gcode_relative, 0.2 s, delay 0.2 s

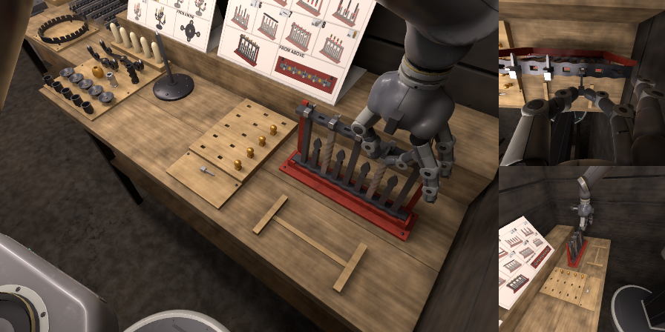R 589 -327 229, 6 1 -100, -20 -98 -2, 7, tips 0 -18 175, 30 96 176, 0 13 178, -30 95 177. Base. Camera 170 -303 668, 52 33 -79, 47 -88 -6

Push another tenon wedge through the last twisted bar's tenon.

G91 G1 X2.7 Y0.0 Z-0.4 A0.0 B0.0 C0.0 S0.0
